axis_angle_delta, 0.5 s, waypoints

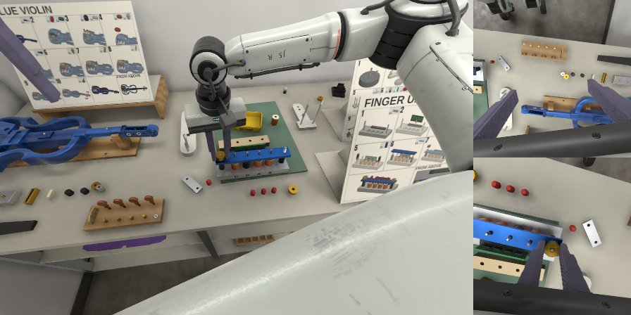R 451 -103 104, 0 0 -100, 15 99 0, 27. L 483 219 347, 0 0 -100, 0 100 0, 128. Base. Head -22 53. Camera 139 -28 512, 56 -22 -80, -37 -93 0

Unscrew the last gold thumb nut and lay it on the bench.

right position: -0.1 0.0 -0.1; rotation: 0.00 0.00 1.00 51.4; gripper: 2.3
left position: 0.0 0.0 -0.1
base: 0.0 0.0 0.0
